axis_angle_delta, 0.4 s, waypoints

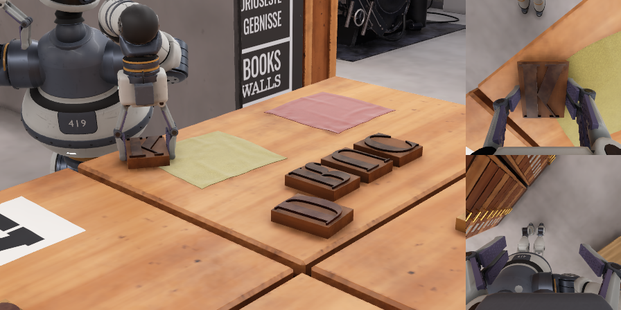R 280 -115 150, 0 0 -100, 0 -100 0, 120. L 540 216 17, 0 0 -100, -17 99 0, 73. Camera 1858 372 529, -93 0 -37, 1 100 -2

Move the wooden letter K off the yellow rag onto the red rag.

left position: -0.5 0.5 2.0; rotation: 0.23 -0.31 -0.92 0.5; gripper: 6.0
